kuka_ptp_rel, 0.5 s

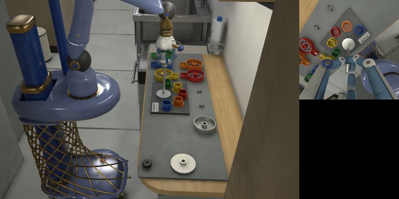R joints 6 8 10 106 -2 66 169, 455 15 1070, 1 0 -100, -97 -26 -1, 0, tips 0 -10 146, 6 -1 144, 0 9 143. Torso joints 530. Base. Camera 434 -1151 1742, -3 80 -60, 100 4 0

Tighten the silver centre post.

PTP_REL {A1 0.58, A2 0.09, A3 0.81, A4 -0.23, A5 -0.34, A6 0.18, A7 -10.63}
GRIP(13.9)
SET_thumb({thumb_x -0.5, thumb_y -13.1, thumb_z 2.3})
SET_index({index_x 12.3, index_y 5.7, index_z 3.4})
SET_middle({middle_x -12.9, middle_y 9.3, middle_z 4.4})
SET_base({forward -0.1, left 0.2, turn_left 0.05})
